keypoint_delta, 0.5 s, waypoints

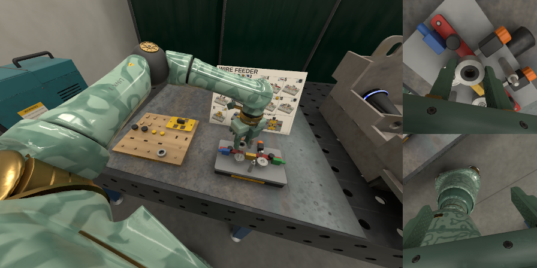R 306 162 16, 0 100 0, 82 0 -57, 110. L 156 390 346, 0 100 0, 92 0 40, 38. Base. Head 35 44. Camera 494, 0 70 72, 100 0 0

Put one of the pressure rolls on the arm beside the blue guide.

R500500500 L500519501491501497508501504 B500500500
